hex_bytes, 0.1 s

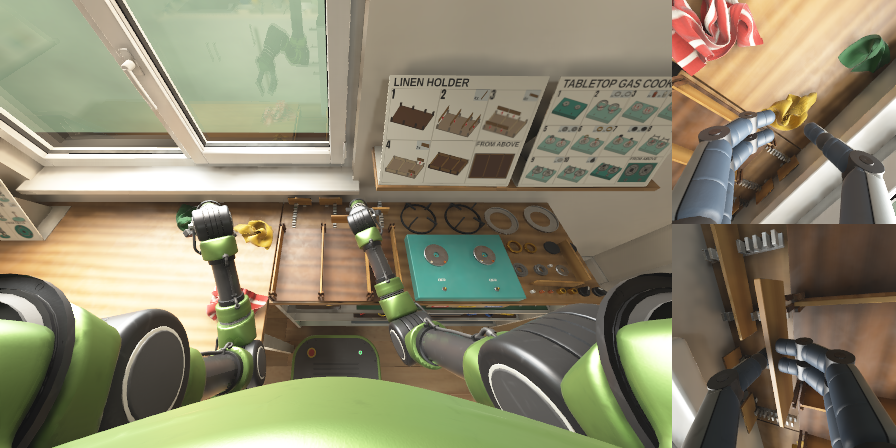R 83 789 514, 1 95 30, 0 30 -95, 0, tips 0 -15 148, 12 0 139, -12 0 139. L -363 636 373, -17 97 20, -61 -26 75, 32, tips 0 31 146, 12 -18 147, -12 -18 146. Base. Head 0 58. Camera 1678, 0 85 53, 100 0 0

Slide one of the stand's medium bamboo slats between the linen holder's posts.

7B2809805800800800FFF800800800800800800800800800800800800800800800BFF800800800800800800800800800800800800800800
